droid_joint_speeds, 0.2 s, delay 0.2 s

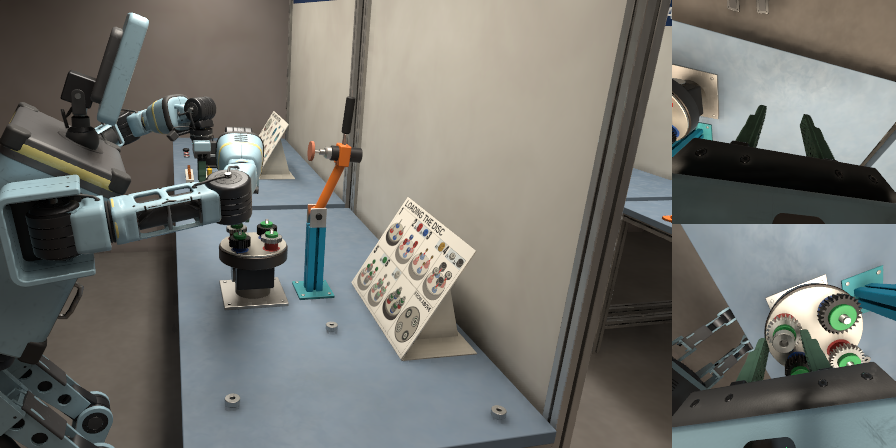R joints 124 1 -79 78 -86 101 3, 487 63 213, -2 1 -100, 96 -26 -2, 45. L joints 132 63 -82 112 -76 106 -137, 445 327 254, 0 -1 -100, 13 99 -1, 48. Torso joints 390. Base. Camera 119 -1413 719, 39 86 -32, 92 -39 6

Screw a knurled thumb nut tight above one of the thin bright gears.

[0.00, 0.00, 0.00, 0.00, 0.00, 0.00, -0.08, 0.59, 0.00, 0.00, 0.00, 0.00, 0.00, 0.00, 0.00, 0.56, 0.000, 0.000, 0.000, 0.00]
